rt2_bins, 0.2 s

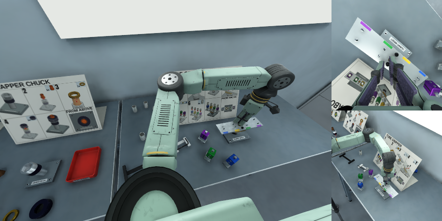R 486 -457 96, 0 0 -100, -63 77 0, 12. Base. Head -12 48. Camera 233 -16 547, 65 -14 -74, -21 -98 0

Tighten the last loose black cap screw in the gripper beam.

0 128 129 128 128 128 204 229 128 128 128 128 128
